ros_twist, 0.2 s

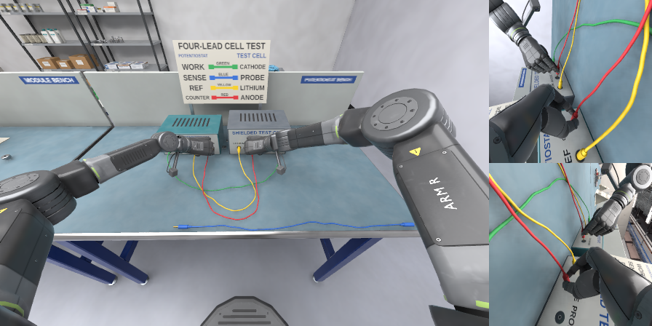R 679 -35 53, 70 3 -72, -4 100 0, 1, tips 15 35 125, 16 58 126, 7 45 63, -10 43 56, -22 42 51. L 674 162 52, 69 0 -72, -1 100 0, 2, tips 15 -34 124, 16 -57 126, 6 -45 62, -10 -43 56, -22 -42 51. Base. Head 0 40. Camera 105 1 523, 73 0 -68, 0 -100 0

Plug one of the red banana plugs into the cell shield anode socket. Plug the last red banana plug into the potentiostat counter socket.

right_twist: {linear: {x: 0.016, y: -0.001, z: -0.001}, angular: {x: 0.00, y: 0.00, z: 0.00}}
right_gripper: {position: 0.000}
right_thumb: {thumb_x: 0.000, thumb_y: 0.000, thumb_z: 0.000}
right_index: {index_x: 0.000, index_y: 0.000, index_z: 0.000}
right_middle: {middle_x: 0.000, middle_y: 0.000, middle_z: 0.000}
right_ring: {ring_x: 0.000, ring_y: 0.000, ring_z: 0.000}
right_little: {little_x: 0.000, little_y: 0.000, little_z: 0.000}
left_twist: {linear: {x: 0.007, y: 0.002, z: 0.003}, angular: {x: 0.00, y: 0.00, z: 0.00}}
left_gripper: {position: 0.000}
left_thumb: {thumb_x: 0.000, thumb_y: 0.000, thumb_z: 0.000}
left_index: {index_x: 0.000, index_y: 0.000, index_z: 0.000}
left_middle: {middle_x: 0.000, middle_y: 0.000, middle_z: 0.000}
left_ring: {ring_x: 0.000, ring_y: 0.000, ring_z: 0.000}
left_little: {little_x: 0.000, little_y: 0.000, little_z: 0.000}
cmd_vel: {linear: {x: 0.000, y: 0.000}, angular: {z: 0.00}}
head: {pan: 0.00, tilt: 0.00}
